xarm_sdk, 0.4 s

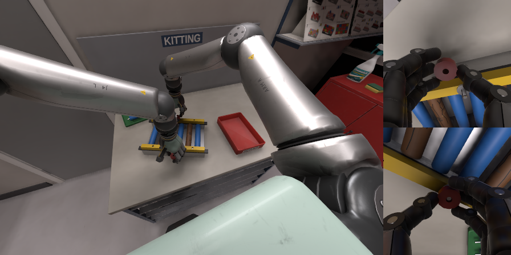R 658 -174 955, 0 0 -100, -11 99 0, 25, tips 0 -19 145, 23 10 144, 0 24 147, -23 12 144. L 425 -70 956, 0 0 -100, 72 69 0, 26, tips 0 21 145, 23 -16 146, 0 -23 147, -23 -16 146. Base. Head -23 49. Camera 127 -33 1478, 60 -26 -75, -40 -92 0
right.set_servo_cartesian([657.8, -173.6, 954.9, -179.8, -0.1, -173.7])
right.set_gripper_position(171)
right.move_thumb(0.0, -19.5, 144.6)
right.move_index(23.0, 10.3, 143.9)
right.move_middle(0.0, 23.6, 147.2)
right.move_ring(-23.0, 11.8, 144.1)
left.set_servo_cartesian([424.8, -70.0, 955.6, 179.9, -0.1, 133.9])
left.set_gripper_position(175)
left.move_thumb(0.0, 20.8, 145.0)
left.move_index(23.0, -16.5, 145.6)
left.move_middle(0.0, -22.8, 147.2)
left.move_ring(-23.0, -16.3, 145.6)
base.move(0.0, 0.0, 0.0)
head.move(-23.4, 48.8)

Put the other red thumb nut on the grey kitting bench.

right.set_servo_cartesian([658.3, -171.2, 954.9, -180.0, 0.0, -121.9])
right.set_gripper_position(69)
right.move_thumb(0.0, -11.5, 141.8)
right.move_index(23.0, 12.9, 145.0)
right.move_middle(0.0, 12.2, 144.1)
right.move_ring(-23.0, 14.9, 145.7)
left.set_servo_cartesian([405.1, -64.2, 938.4, 180.1, -0.1, 94.7])
left.set_gripper_position(65)
left.move_thumb(0.0, 7.2, 140.5)
left.move_index(23.0, -12.4, 144.6)
left.move_middle(0.0, -9.2, 143.2)
left.move_ring(-23.0, -11.8, 144.6)
base.move(0.1, 0.1, 0.0)
